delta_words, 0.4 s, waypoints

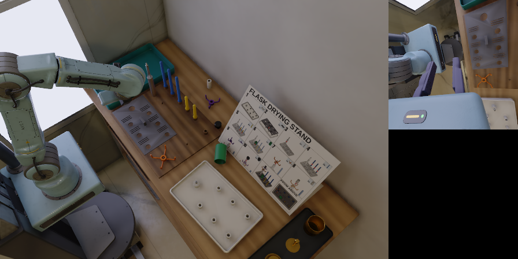R -326 855 689, -48 82 30, 78 26 57, 34. Base. Camera 1145, -4 84 54, 100 5 0

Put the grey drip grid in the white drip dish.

R down 35 away 11 tipaway 2 ccw 34 tipright 4 B500500500
